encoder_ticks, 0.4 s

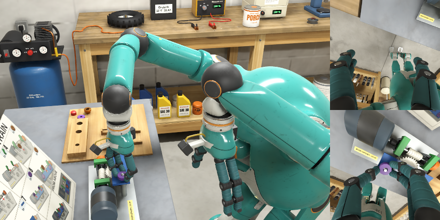R joints 142 41 -99 84 120 -81 140, 515 3 90, 0 0 -100, 29 -96 0, 19, tips 0 -19 145, 12 17 147, -12 16 146. L joints 137 89 -69 111 -56 111 -30, 394 266 228, 0 0 -100, 0 -100 0, 126, tips 0 75 145, 12 -74 147, -12 -74 147. Torso joints 382. Base. Camera 716 741 742, -35 -78 -51, -91 41 -1
3663,2510,925,2999,3410,1129,3641,19,0,-19,145,12,17,147,-12,16,146,3602,3066,1258,3316,1406,3313,1707,126,0,75,145,12,-74,147,-12,-74,147,382,0,0,2048

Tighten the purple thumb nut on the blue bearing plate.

3677,2507,903,2996,3426,1140,3859,27,0,-24,146,12,23,147,-12,20,147,3602,3066,1258,3316,1406,3313,1707,126,0,75,145,12,-74,147,-12,-74,147,382,0,0,2048
